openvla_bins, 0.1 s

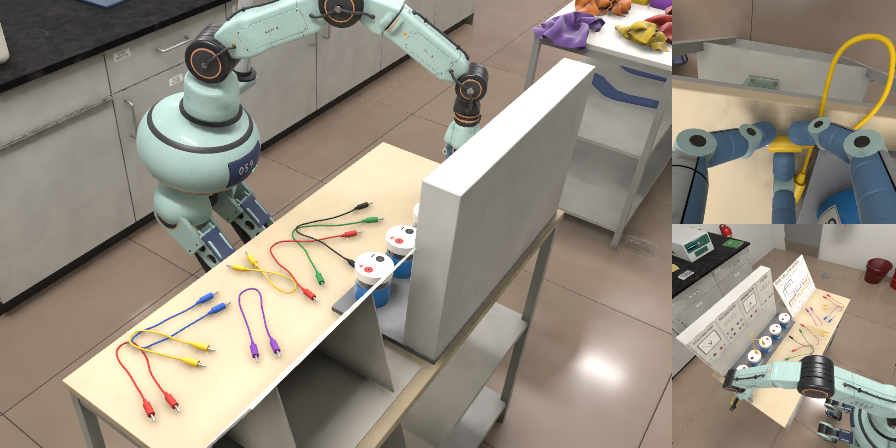R 311 -128 1768, -2 79 61, 54 52 -66, 14, tips 0 -16 144, 12 5 143, -14 8 144. Base. Camera 984, 2 -79 -61

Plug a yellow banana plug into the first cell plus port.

128 126 127 128 128 128 0 128 128 128 127 129 128 128 128 128 128 128 128
